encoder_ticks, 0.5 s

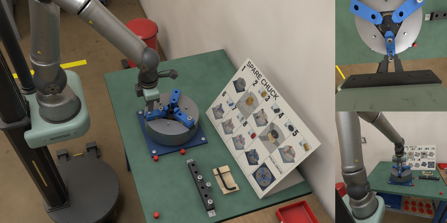R joints -2 6 -33 127 4 48 -34, 358 -180 170, 0 0 -100, -1 -100 0, 15. Torso joints 539. Base. Camera 155 -968 1140, 21 59 -78, 95 -31 1
2023,2117,1668,3488,2098,2599,1666,15,539,0,0,2048

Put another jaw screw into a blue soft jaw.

2028,2134,1672,3499,2111,2574,1654,0,539,0,0,2048
